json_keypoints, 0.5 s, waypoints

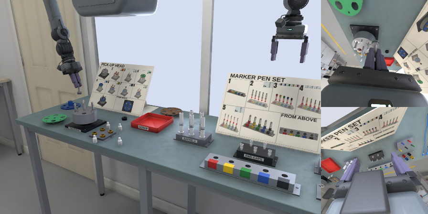R 434 -483 359, 0 0 -100, 0 -100 0, 94. L 49 441 190, 2 -43 -90, 100 5 0, 9. Base. Camera -606 -776 496, 69 65 -32, 68 -74 -2
{"right": {"points": [434.2, -483.4, 478.7, 434.1, -426.4, 358.7, 434.1, -540.4, 358.7]}, "left": {"points": [47.1, 492.6, 298.6, 63.6, 441.8, 190.2, 35.0, 440.4, 190.2]}, "base": [0.0, 0.0, 0.000]}

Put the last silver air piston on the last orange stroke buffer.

{"right": {"points": [434.2, -483.4, 478.8, 434.2, -426.4, 358.8, 434.2, -540.4, 358.8]}, "left": {"points": [8.6, 353.6, 300.8, -1.5, 301.2, 192.9, -20.1, 308.6, 192.9]}, "base": [-0.2, 0.1, 0.000]}
